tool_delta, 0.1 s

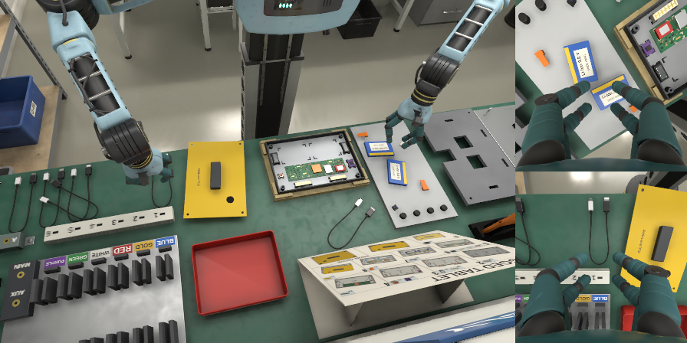R -235 689 397, -5 97 24, 98 0 21, 31, tips 19 -24 131, 19 24 131, -19 24 131, -19 -24 131. L 455 729 562, -11 97 -24, -92 -1 39, 28, tips 19 22 131, 19 -22 131, -19 -22 131, -19 22 131. Base. Camera 1631, 4 86 51, 100 -5 0

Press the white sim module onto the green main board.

R500500500t500500500i500500500m500500500r500500500 L458461502496500518500t500499500i500501500m500501500r500500500 B500500500
